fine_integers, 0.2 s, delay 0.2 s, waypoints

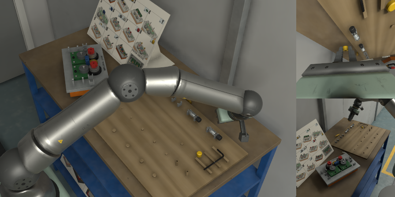R 697 -158 83, 23 46 -86, -90 43 -2, 17. Base. Camera -39 -680 1040, 43 56 -71, 80 -61 0
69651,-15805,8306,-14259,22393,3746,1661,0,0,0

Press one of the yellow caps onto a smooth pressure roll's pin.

64344,-8699,8413,-18960,24369,477,816,4,55,-1
